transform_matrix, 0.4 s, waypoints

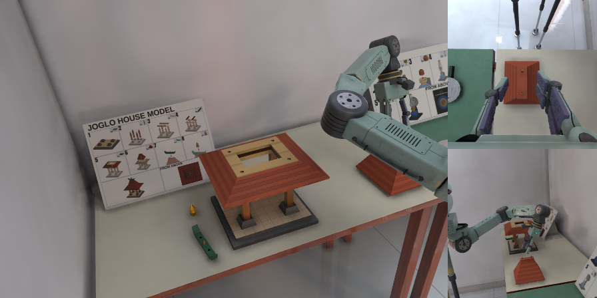R 612 -157 191, -44 6 -90, 13 99 0, 52. Base. Camera -42 701 768, 79 -32 -53, -43 -90 -10
matrix: -0.891 0.128 -0.435 0.612 0.114 0.992 0.059 -0.157 0.439 0.003 -0.898 0.191; gripper: 0.052
base: 0.000 0.000 0.000

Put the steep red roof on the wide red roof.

matrix: -0.894 0.128 -0.429 0.612 0.117 0.992 0.052 -0.158 0.432 -0.004 -0.902 0.143
